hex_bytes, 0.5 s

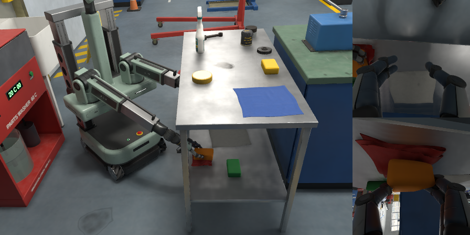R 71 1233 1382, 73 67 10, -13 0 99, 57, tips 0 -41 146, 12 35 147, -12 31 147. L 39 1140 1604, 0 100 -2, 4 2 100, 58, tips 0 38 145, 12 -36 147, -12 -37 147. Camera 1553, -4 57 82, 100 6 0

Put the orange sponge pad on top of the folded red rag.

813803826800800800A7F8007CA80080081D8018008318028008018008008008008B0800800800800800800800800800
